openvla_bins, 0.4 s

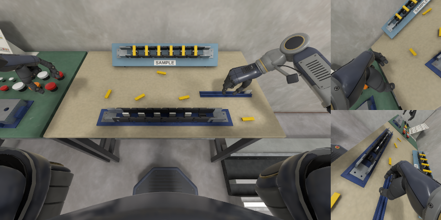R 289 -79 561, -6 54 84, -100 -3 -5, 18, tips 15 24 124, 15 70 125, 6 43 74, -10 40 66, -21 39 60. L -435 -103 463, 0 53 85, -18 84 -52, 64, tips 15 -7 125, 24 -86 126, 6 -86 126, -10 -40 66, -21 -40 59. Base. Head 0 58. Camera 1371, 0 -53 -85

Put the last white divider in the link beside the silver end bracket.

204 101 147 131 134 125 48 128 128 128 128 128 128 128 128 128 128 128 128 128 128 128 128 128 128 128 128 128 171 128 128 128 128 128 128 128 128 128 128 128 128 128 128 128 128 128 128 128 128
